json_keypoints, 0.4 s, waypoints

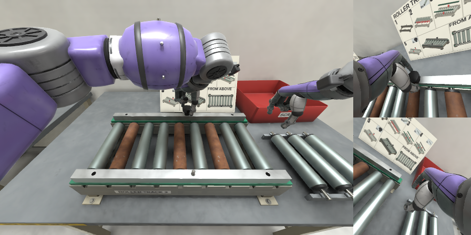R 500 -324 963, 0 0 -100, 100 1 0, 35, tips 15 12 124, 14 81 125, 6 44 74, -10 40 66. L 574 -39 948, 1 0 -100, -88 -48 -1, 28, tips 15 -17 124, 15 -77 126, 6 -43 74, -10 -40 66. Base. Head 0 39. Camera 203 0 1200, 78 0 -63, 0 -100 0
{"right": {"points": [500.0, -324.3, 1082.5, 472.5, -324.6, 962.5, 527.9, -324.0, 962.6], "thumb": [14.8, 12.0, 124.2], "index": [14.4, 81.1, 125.4], "middle": [6.4, 43.6, 74.5], "ring": [-9.8, 40.1, 66.1]}, "left": {"points": [573.3, -39.3, 1067.6, 553.2, -50.6, 947.4, 595.6, -27.6, 947.8], "thumb": [14.7, -16.8, 124.5], "index": [15.0, -76.7, 125.6], "middle": [6.2, -43.2, 73.8], "ring": [-9.8, -40.1, 65.9]}, "base": [0.0, 0.0, 0.000], "head": [0.001, 0.678]}

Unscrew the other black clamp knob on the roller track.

{"right": {"points": [500.0, -324.1, 1082.6, 472.6, -324.5, 962.5, 527.9, -324.0, 962.6], "thumb": [14.8, 12.0, 124.3], "index": [14.4, 82.0, 125.4], "middle": [6.4, 43.4, 74.0], "ring": [-9.9, 40.7, 65.8]}, "left": {"points": [573.2, -37.8, 1067.7, 550.4, -38.7, 947.5, 598.5, -38.9, 948.0], "thumb": [14.9, -16.5, 124.5], "middle": [6.2, -43.3, 73.5], "ring": [-9.8, -39.9, 65.9]}, "base": [-0.1, 0.0, 0.000]}
